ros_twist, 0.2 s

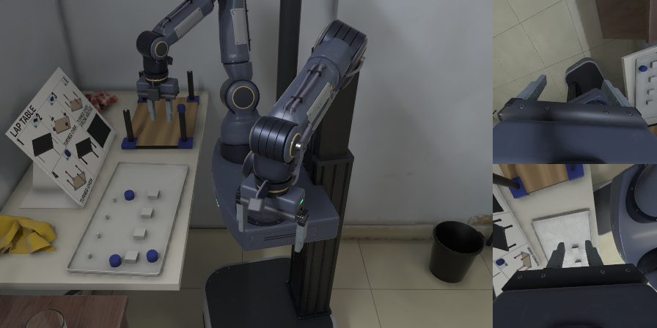R 308 -152 215, 0 -1 -100, -94 35 0, 40. L 123 448 268, 0 0 -100, 78 -62 0, 110. Base. Camera 303 1082 918, -16 -79 -59, -98 20 0

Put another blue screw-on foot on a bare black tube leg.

right_twist: {linear: {x: 0.118, y: 0.264, z: -0.001}, angular: {x: 0.00, y: -0.01, z: 1.27}}
right_gripper: {position: 0.040}
left_twist: {linear: {x: 0.002, y: 0.001, z: -0.001}, angular: {x: 0.00, y: 0.00, z: 0.00}}
left_gripper: {position: 0.110}
cmd_vel: {linear: {x: 0.000, y: 0.000}, angular: {z: 0.00}}
